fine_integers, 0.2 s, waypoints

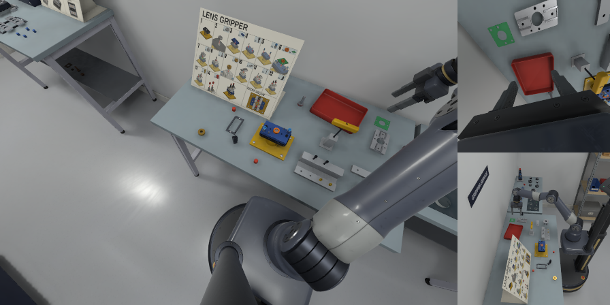R 648 -106 158, 2 29 -96, -100 5 0, 72. Base. Head 30 64. Camera -5 184 611, 38 22 -90, 50 -87 0
64811,-10646,15786,-20050,21125,2980,7248,0,0,0,5253,11182

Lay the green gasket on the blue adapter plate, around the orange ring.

68438,-14391,13919,-20509,21788,1957,7248,-5,15,0,5230,11170
